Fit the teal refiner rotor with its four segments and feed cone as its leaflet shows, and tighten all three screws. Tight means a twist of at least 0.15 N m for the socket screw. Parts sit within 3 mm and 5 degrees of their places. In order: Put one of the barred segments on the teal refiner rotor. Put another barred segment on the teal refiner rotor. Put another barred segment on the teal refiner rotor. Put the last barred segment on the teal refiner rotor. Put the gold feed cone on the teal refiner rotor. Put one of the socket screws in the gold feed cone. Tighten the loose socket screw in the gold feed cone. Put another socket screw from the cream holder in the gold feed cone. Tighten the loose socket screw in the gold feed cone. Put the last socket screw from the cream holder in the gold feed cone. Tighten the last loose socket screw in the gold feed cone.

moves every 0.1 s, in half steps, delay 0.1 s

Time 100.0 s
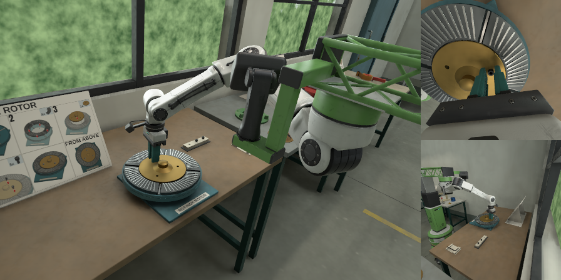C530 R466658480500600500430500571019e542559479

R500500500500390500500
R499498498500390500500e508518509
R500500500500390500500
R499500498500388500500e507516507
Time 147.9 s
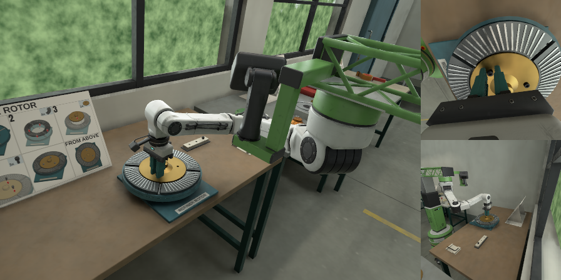C530 R473658457500600501411500546019e554610483

R500498500500390500500
R500500500499390498500e500476507
R500500500499390498500
R500498500500390500500e500472507
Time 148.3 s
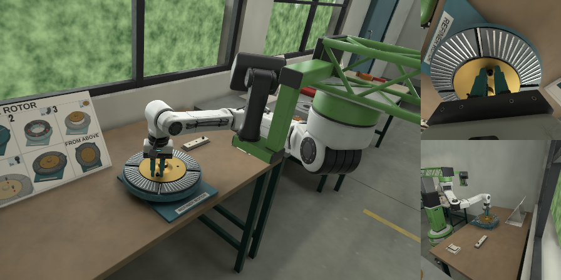C530 R473658457500600501406500466019e554605484

R502498499500390500500
R502498499500390500500
R500500500500390500500e501478504
R500500500500388500500
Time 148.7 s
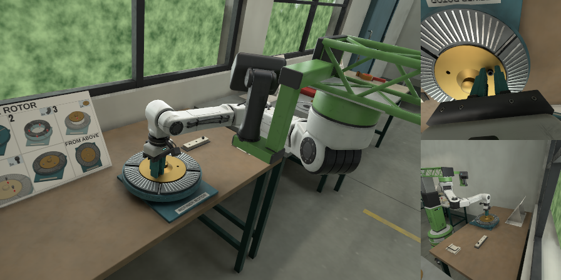C530 R473658457500600501462500408019e554600486

R500498500500388500500
R500500500500390500500e499482503
R500500500500390500500
R500498500500390500500
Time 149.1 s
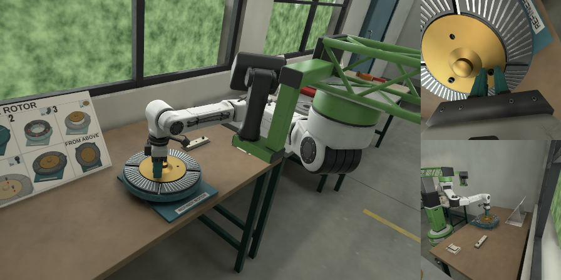C530 R473658457499600500543500410019e554596486

R500498500500390500500e497480502
R502498499500390500500
R502500499500390500500
R500500500500390500500e498484501
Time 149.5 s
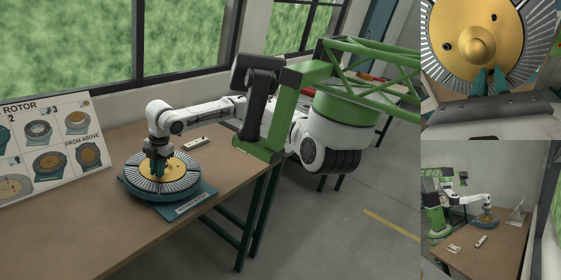C530 R473658457500600499596500471019e554593487

R500500500500390500500
R500498500500390500500
R500498500500390500500e498482501
R500498500500388500500
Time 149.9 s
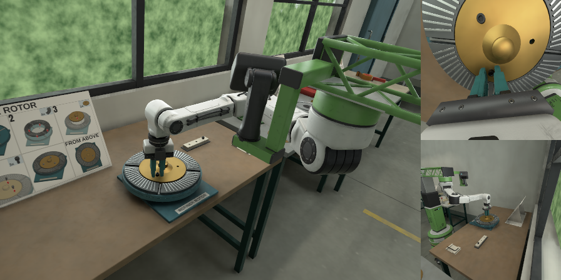C530 R473658457500600499586500550019e553589487

R500500500500388500500
R500500500500390500500e497490499
R500498500500390500489
R502498499500390500500e497488499
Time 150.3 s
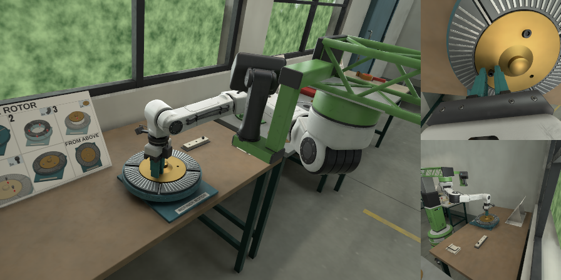C530 R473658457501600500520500598019e553587487

R502500499500398500500
R500500500500436500500
R500500500500484500500
R500500500500542500500e500502500
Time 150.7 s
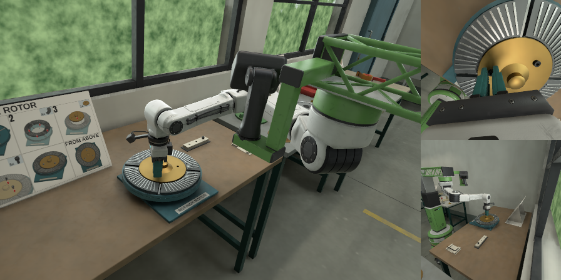C530 R473658457501600500473500596012e552586486

R500500500500588500495
R500500500500608500500e500506500
R500500500501610502500
R500500500501610502500
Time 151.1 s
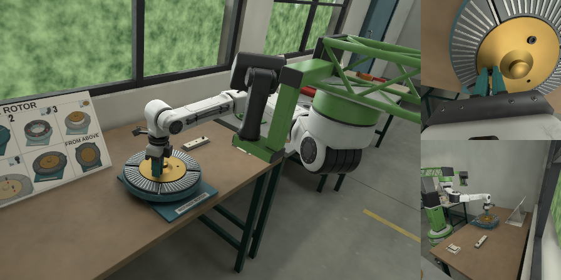C530 R473658457501600500545500590012e553588487

R500500500500610500500e506510501
R500500500500610500500
R499500498500610500500
R499500498500610500500e499512498
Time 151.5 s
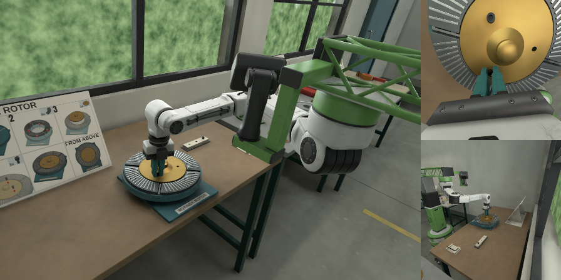C530 R473658457500600500596500528012e554591487

R499500498500612500500
R499500498500612500500e502514499
R497500499498610501500
R497500499499610503500e502514499
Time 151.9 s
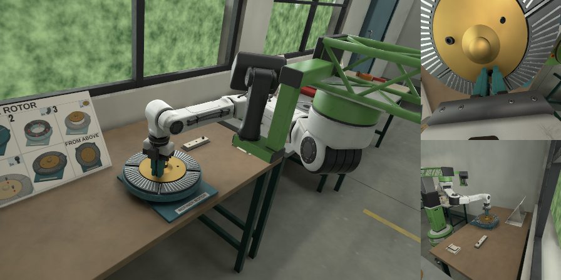C530 R474658457500600499585499447012e554594486

R497500499501610502500
R497500499500610500500
R497500499498610501500e501518497
R496500501501610502500
